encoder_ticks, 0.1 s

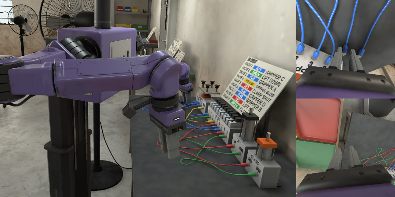R joints 143 91 41 122 -55 -100 18, 426 -360 213, 14 14 -98, -70 72 0, 23. L joints 131 132 47 102 -101 -86 56, 293 653 30, 18 21 -96, -75 66 0, 23. Torso joints 830. Base. Camera 554 -974 541, -29 91 -30, 95 32 5
3678,3084,2513,3434,1420,913,2247,23,3537,3550,2585,3210,900,1067,2689,23,830,0,0,2048

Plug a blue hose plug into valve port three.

3678,3084,2513,3433,1421,913,2248,23,3540,3550,2574,3203,892,1081,2684,23,830,0,0,2048
